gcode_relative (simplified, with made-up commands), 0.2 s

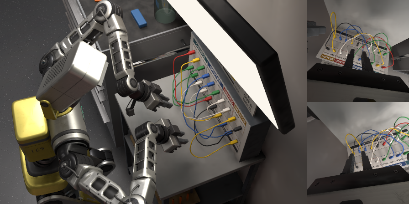R 437 -170 197, 67 13 -73, -9 99 10, 22. L 422 -31 236, 69 -3 -72, -10 99 -14, 22. Base. Camera 123 -915 1603, 15 54 -83, 96 -28 -1

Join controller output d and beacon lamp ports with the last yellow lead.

T1 G91 G1 X-5.6 Y9.7 Z7.4 A-0.9 B-0.1 C0.3 S21.9
T2 G91 G1 X-6.5 Y19.4 Z-0.8 A1.0 B0.2 C-0.4 S21.9
